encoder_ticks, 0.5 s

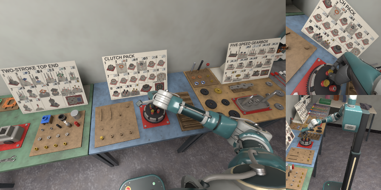R joints 28 46 -53 112 19 -69 56, 505 -143 902, 0 0 -100, 100 1 0, 1, tips 15 35 124, 16 57 125, 7 45 63, -10 43 56, -22 42 51. Torso joints 813. Base. Head -11 53. Camera 125 -19 1526, 59 -11 -80, -19 -98 0
2368,2569,1450,3324,2266,1259,2688,1,15,35,124,16,57,125,7,45,63,-10,43,56,-22,42,51,813,0,0,2048,1923,2651

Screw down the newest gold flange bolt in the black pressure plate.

2346,2475,1478,3315,2138,1060,2879,0,17,45,121,18,47,122,7,45,63,-11,42,56,-21,41,52,813,0,0,2048,1922,2650
